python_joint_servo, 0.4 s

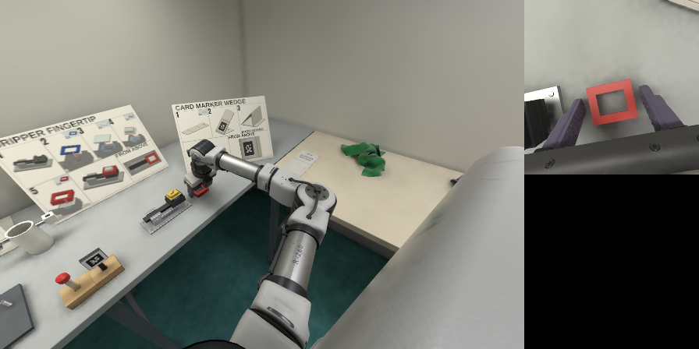R joints 68 88 -87 94 -95 71 9, 831 -169 17, 37 11 -92, 29 -96 0, 71. Torso joints 532. Base. Head -36 39. Camera 239 -50 535, 63 -46 -63, -59 -81 0
arm.servo_j([1.181, 1.540, -1.515, 1.634, -1.661, 1.232, 0.163])
arm.gripper.move(0.071)
torso.move(0.532)
base.move(0.000, 0.000, 0.000)
head.move(-0.628, 0.679)

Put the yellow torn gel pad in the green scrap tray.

arm.servo_j([1.180, 1.566, -1.491, 1.632, -1.635, 1.254, 0.162])
